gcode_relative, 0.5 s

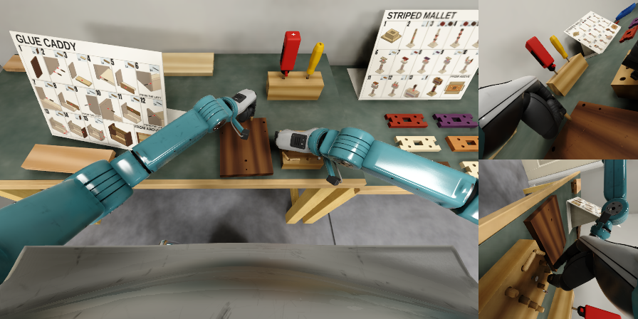R 467 -144 861, 63 -11 -77, 17 99 0, 6, tips 15 32 124, 15 62 125, 6 43 74. L 576 -41 850, 25 -25 -93, -82 45 -34, 0, tips 21 -44 80, 17 -47 124, 6 -43 75. Base. Head 0 62. Camera 118 0 1385, 47 0 -88, 0 -100 0

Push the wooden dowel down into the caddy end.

T1 G91 G1 X0.0 Y0.0 Z0.0 A0.0 B0.0 C0.0 S6.6
T2 G91 G1 X-0.2 Y0.8 Z-3.4
T2 M100 (index) -0.2 -1.5 -0.2
